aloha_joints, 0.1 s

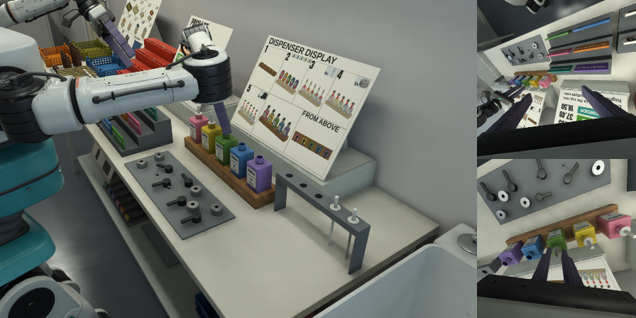R joints 96 38 -94 91 -100 92 -83, 552 -233 966, 19 -18 -96, 70 72 0, 26. L joints 91 55 -74 91 -67 74 -164, 540 174 1090, 21 -60 -77, 41 77 -48, 128. Torso joints 364. Base. Camera -177 -895 1445, 66 55 -51, 64 -77 0
[1.597, 0.956, -1.285, 1.595, -1.177, 1.298, -2.855, 1.00, 1.677, 0.655, -1.639, 1.587, -1.753, 1.599, -1.447, 0.20, 0.364, 0.000, 0.000, 0.000]

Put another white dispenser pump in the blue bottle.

[1.597, 0.957, -1.285, 1.596, -1.177, 1.298, -2.855, 1.00, 1.690, 0.654, -1.632, 1.585, -1.743, 1.613, -1.451, 0.20, 0.365, 0.000, 0.000, 0.000]
